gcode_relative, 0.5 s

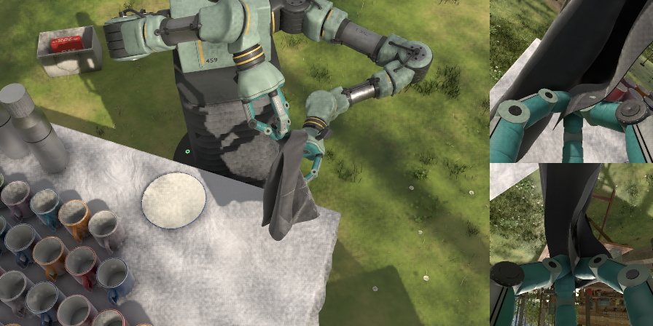R 591 70 469, 58 27 -77, -4 95 30, 0, tips 0 -8 144, 5 7 143, -8 -3 141. L 564 110 224, 85 -51 -12, -17 -48 86, 0, tips 0 5 143, 6 -3 145, -6 -2 144. Camera 1193 -54 1278, -56 4 -83, 15 99 -5

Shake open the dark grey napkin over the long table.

T1 G91 G1 X-3.7 Y-24.2 Z-9.2 A-1.8 B0.5 C2.5 S22.1
T2 G91 G1 X-32.4 Y39.4 Z36.1 A1.2 B2.1 C-18.8 S29.3
